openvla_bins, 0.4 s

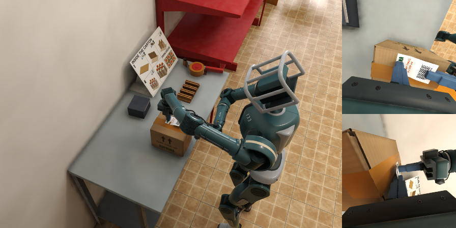R 59 48 1743, -88 -20 42, -18 -68 -71, 0. L -14 25 1767, 1 63 78, 91 31 -26, 0. Base. Camera 2432, -1 -63 -78

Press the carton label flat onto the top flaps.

128 128 128 128 128 128 0 128 125 125 128 128 128 0 128 128 128
